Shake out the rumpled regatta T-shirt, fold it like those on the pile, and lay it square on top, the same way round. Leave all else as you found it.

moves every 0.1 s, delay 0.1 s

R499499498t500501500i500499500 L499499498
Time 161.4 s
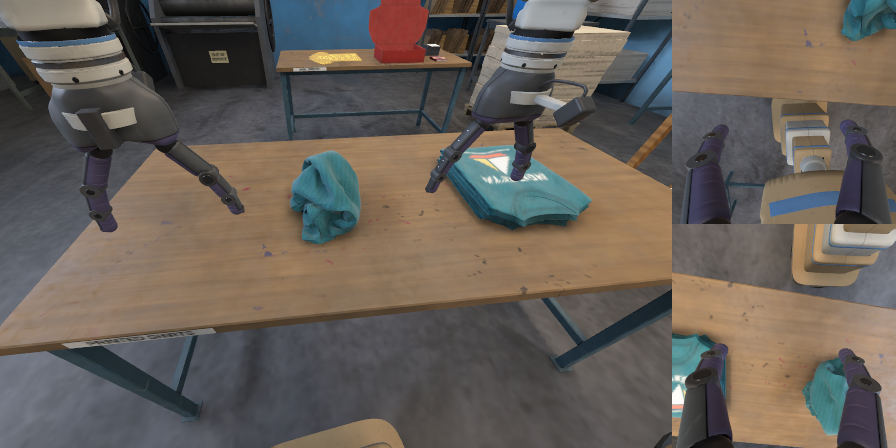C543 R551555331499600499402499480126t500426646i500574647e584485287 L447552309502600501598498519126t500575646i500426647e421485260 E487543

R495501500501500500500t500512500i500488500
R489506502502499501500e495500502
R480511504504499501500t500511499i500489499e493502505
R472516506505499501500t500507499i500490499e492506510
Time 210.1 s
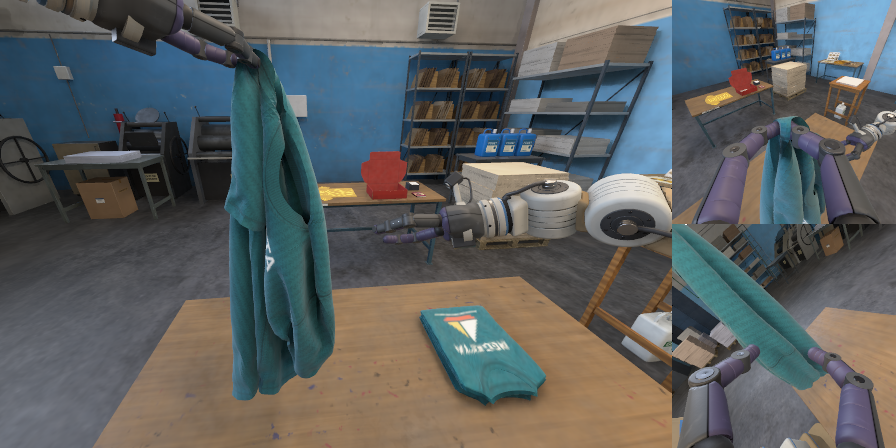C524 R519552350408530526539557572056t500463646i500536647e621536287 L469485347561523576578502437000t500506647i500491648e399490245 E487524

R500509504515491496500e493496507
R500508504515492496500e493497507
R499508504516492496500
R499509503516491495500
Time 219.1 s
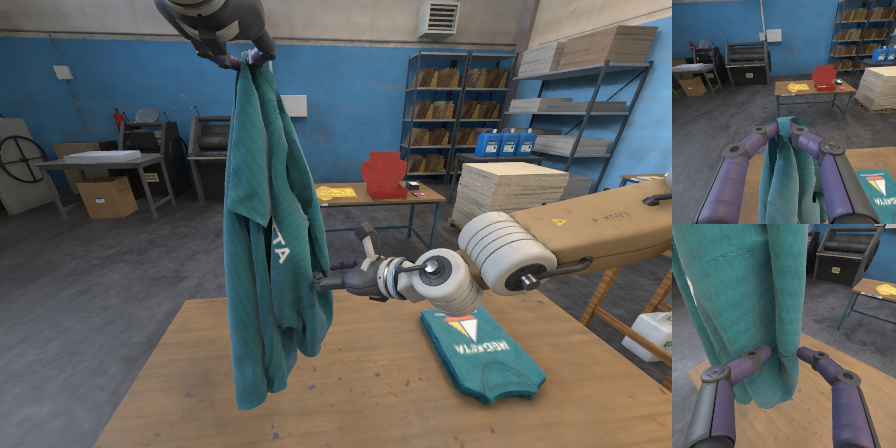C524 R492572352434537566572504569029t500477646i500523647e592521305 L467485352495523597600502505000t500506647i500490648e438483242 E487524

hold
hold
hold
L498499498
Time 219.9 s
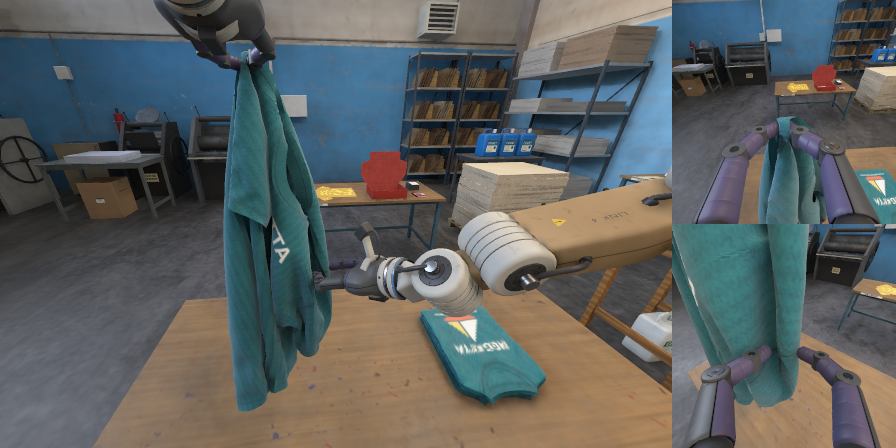C524 R492572352434537566572504569029t500477646i500523647e592521305 L467485352495523597600502505000t500506647i500490648e437483242 E487524

hold
hold
hold
Rt500503500i500496500
Rt500504500i500495500
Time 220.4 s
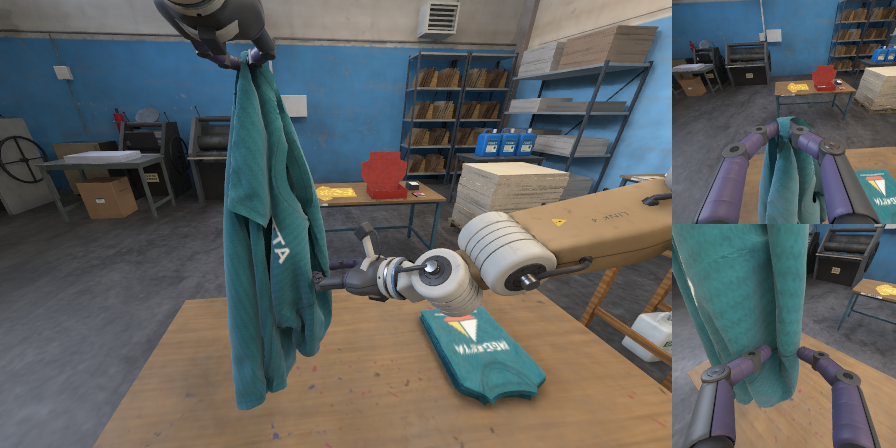C524 R492572352434537566572504569028t500478646i500522647e592521305 L467485352495523597600502505000t500506647i500490648e437482242 E487524

Rt500504500i500495500
Rt500504500i500494500
Rt500504500i500495500
Rt500504500i500494500
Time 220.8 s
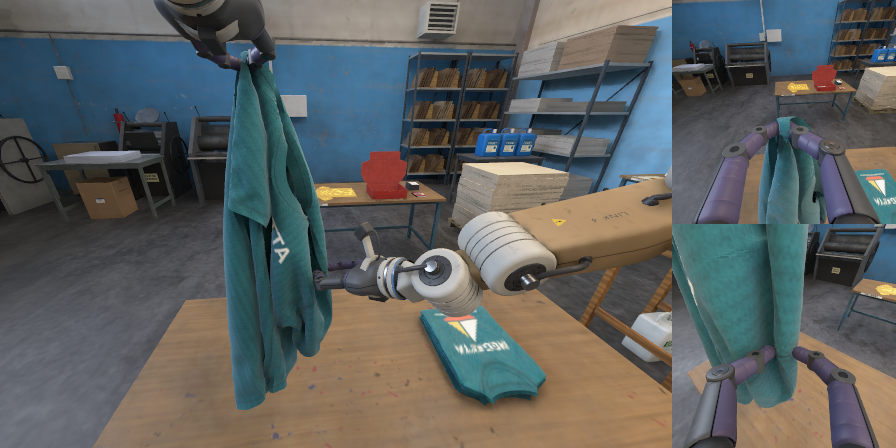C524 R492572352434537566572504569016t500483646i500516647e591521305 L467485352495523597600502505000t500506647i500490648e437483242 E487524

Rt500504500i500494500
Rt500504500i500494500
Rt500504500i500494499
Rt500504500i500494499
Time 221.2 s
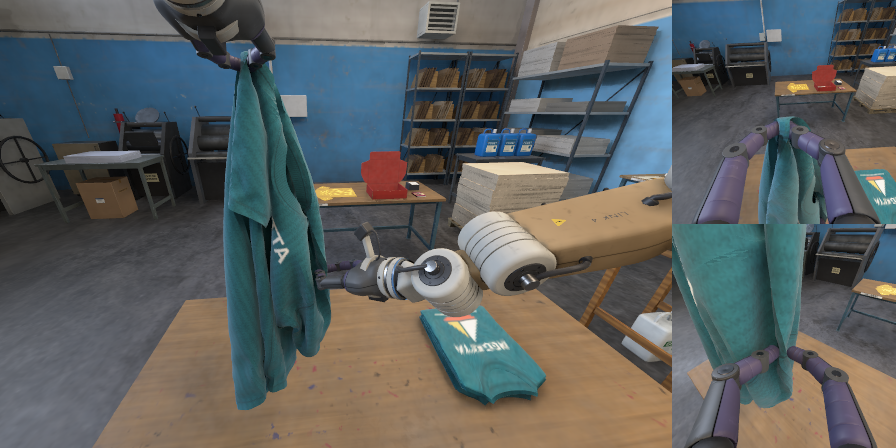C524 R492572352434537566572504569006t500488646i500510647e591521305 L467485352495523597600502505000t500506647i500490648e437482242 E487524

Rt500505500i500494500
Rt500505500
Rt500505500i500494500
Rt500506500i500493499
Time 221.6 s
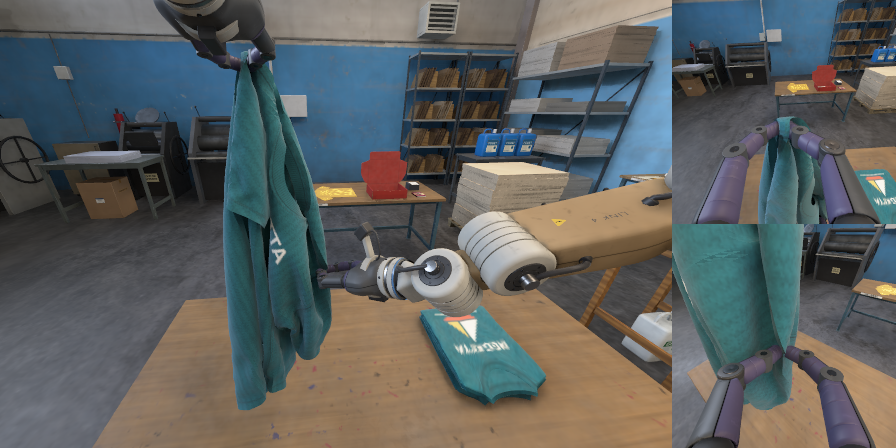C524 R492572352434537566572504569001t500490647i500507648e591521305 L467485352495523597600502505000t500506647i500490648e437482242 E487524

Rt500505499i500495498
Rt500512494i500482491
Rt500522489i500469482
Rt500528483i500459472
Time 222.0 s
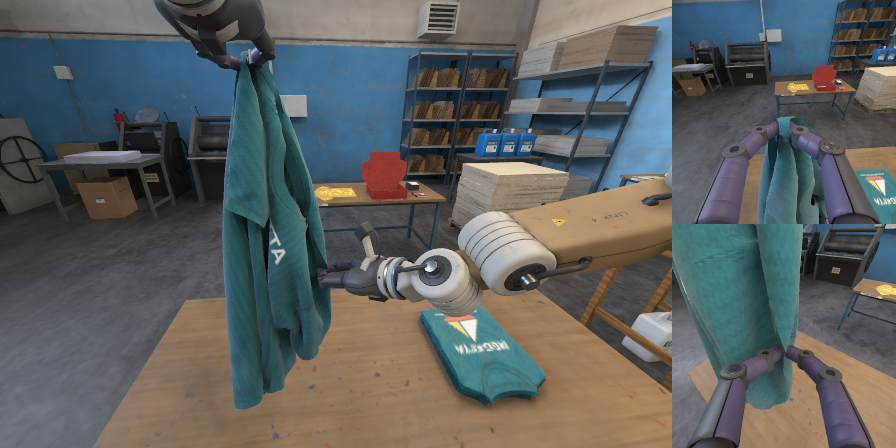C524 R492572352434537566572504569000t500491647i500507648e591521305 L467485352495523597600502505000t500506647i500490648e437482242 E487524

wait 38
R500498499 L498499497500501500500
R507494499500499499500 L494500496499503501500
R515488500500497499500 L489502494498506501500
R524482502500496498500 L484505491496509500500
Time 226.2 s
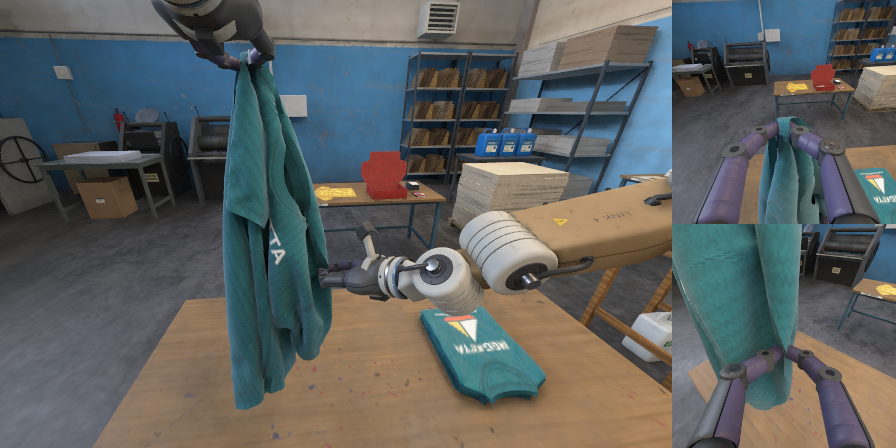C524 R494571353434537565571504570000t500491647i500507648e596521302 L466486351497524597600503502000t500506647i500490648e432482241 E487524

R529478503499495498500 L482507489495512500500
R530473504499494498500 L480508489495513500500
R528470504499494498500 L480509489495514500500
R524469503499494497500 L483510490495514500500
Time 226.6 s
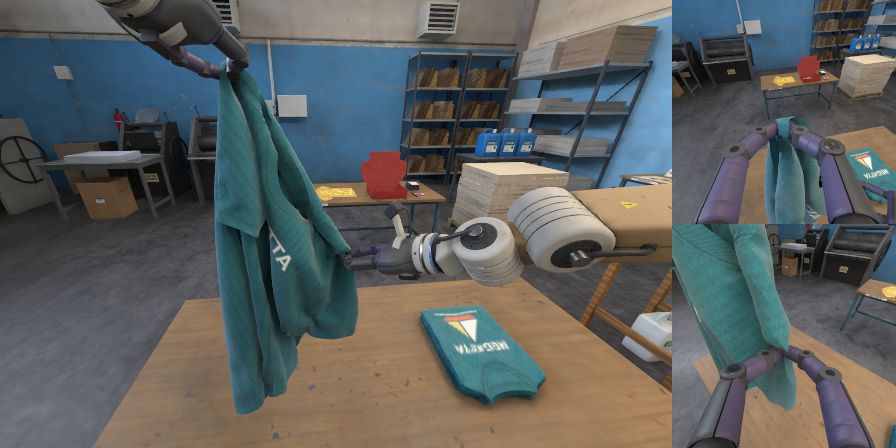C524 R506562354430539560566503575000t500491647i500507648e609521294 L459489348513530595599503486000t500506647i500490648e414482239 E487524

R522469501499494497500 L484510490495513500500
R519470500499495498500e510492484 L485510490496513501500
R519468499499495498500e507491486 L485510489496513501500
R518466499499494497500 L484511489496513501500
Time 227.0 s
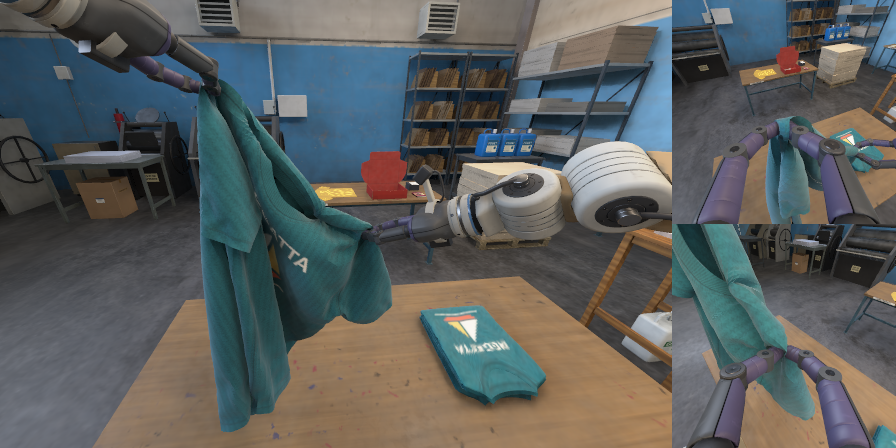C524 R516549355427542553560502580000t500491647i500507648e615518286 L454494344530536588594502467000t500506647i500490648e400486238 E487524

R517466499499493498500 L485510489496512502500
R516464499499493498500 L485511489496512502500
R516462498499494498500 L487511488496512502500
R513460497500494498500 L487512488496512502500
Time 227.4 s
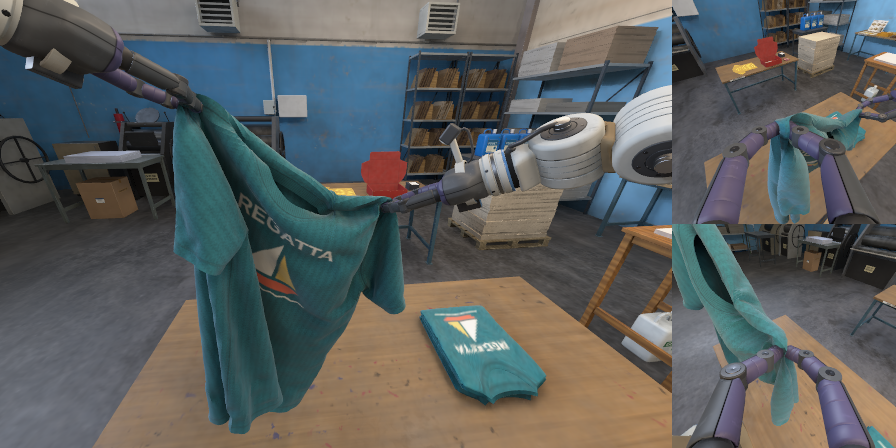C524 R523535355423545545552501586000t500491647i500507648e616515282 L449500340544542580587502451000t500506647i500490648e390491236 E487524

R511459497500494498500 L486513488497512502500
R508458497500494498500 L487514489497512501500
R504460497499494498500 L489513490497512501500
R502464497499495498500 L491511491497510502500
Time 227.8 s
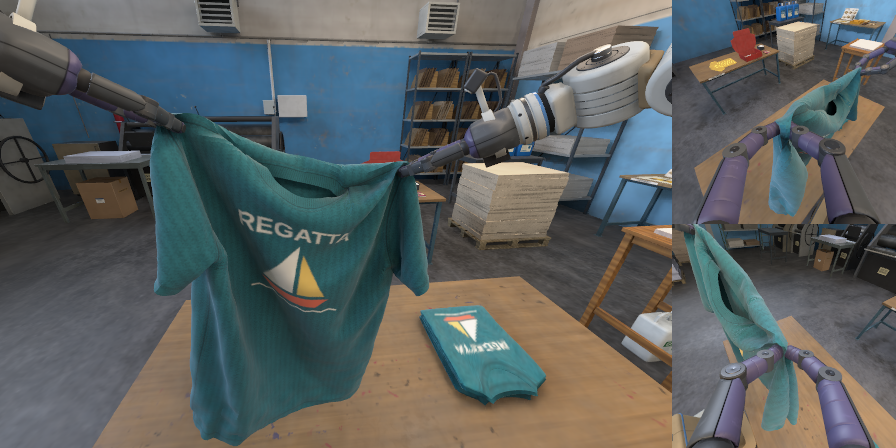C524 R528519354421547538544501590000t500491647i500507648e611508281 L444506335555546569578502437000t500506647i500491648e383496236 E487524

R500472497500496498500 L494508493497507501500
R500483497 L498504495498504501500
hold
R501498498 L501498498500501500500
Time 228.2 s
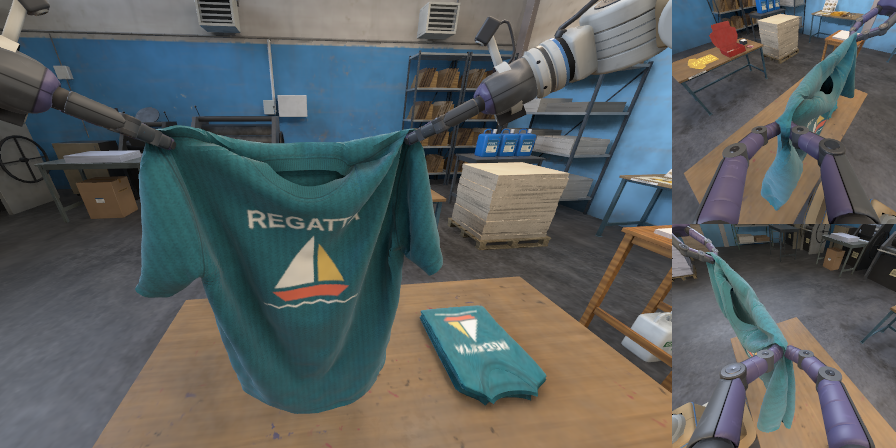C524 R528510353420549534539500592000t500491647i500507648e607503281 L442509333560549563572501430000t500506647i500491648e382497236 E487524

hold
hold
L499499498
hold
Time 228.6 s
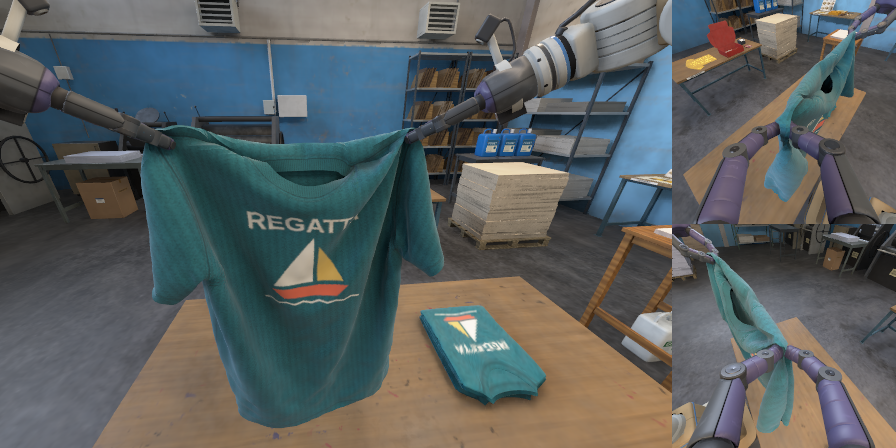C524 R528510354420549534540500592000t500491647i500507648e607503281 L442509333561549562571501430000t500506647i500491648e382497236 E487524

hold
hold
hold
R500499498
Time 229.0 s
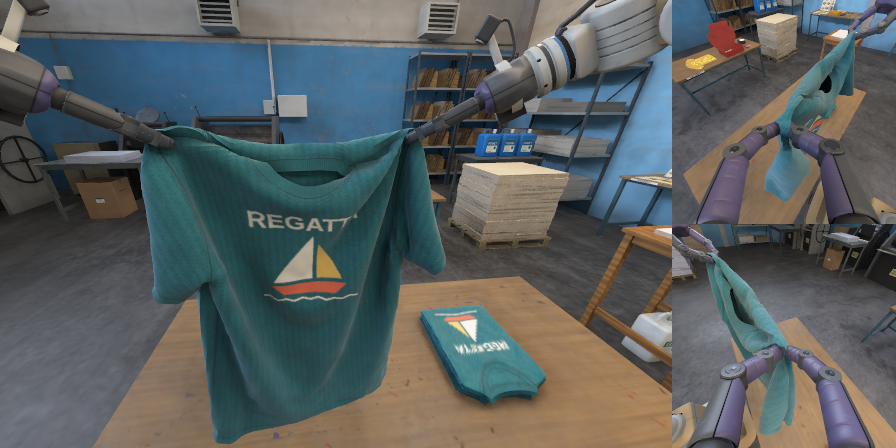C524 R528510354420549534540500592000t500491647i500507648e607503281 L442509333561549562571501430000t500506647i500491648e382497236 E487524

hold
hold
hold
hold
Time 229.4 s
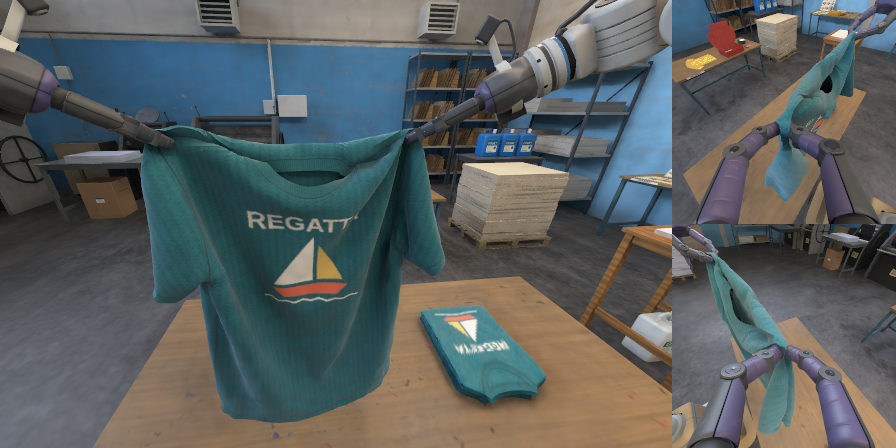C524 R528510354420549534540500592000t500491647i500507648e607503281 L442509333561549562571501430000t500506647i500491648e382497236 E487524

hold
hold
hold
hold
